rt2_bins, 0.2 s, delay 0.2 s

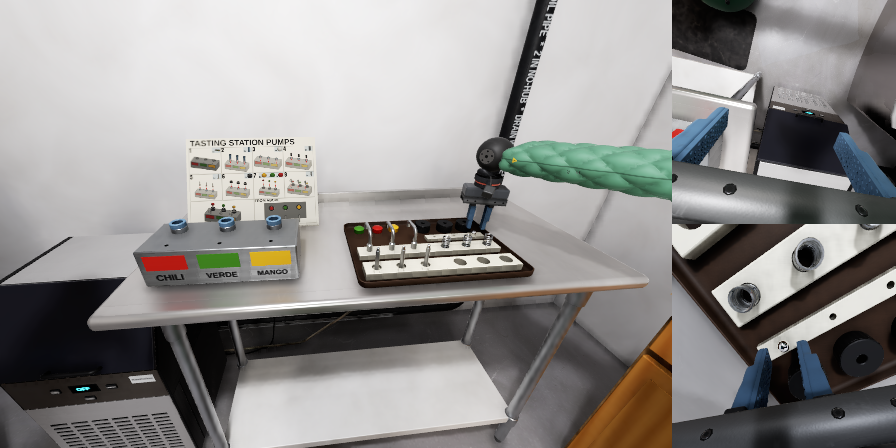R 802 -501 979, 0 0 -100, 31 95 0, 28. L 485 514 1201, 0 0 -100, 0 100 0, 110. Base. Head -6 27. Camera 149 -9 1344, 88 -9 -46, -10 -99 0

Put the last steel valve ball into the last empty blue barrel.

0 128 127 122 128 128 128 191 128 128 128 128 128 128 0 128 128 128 128 128
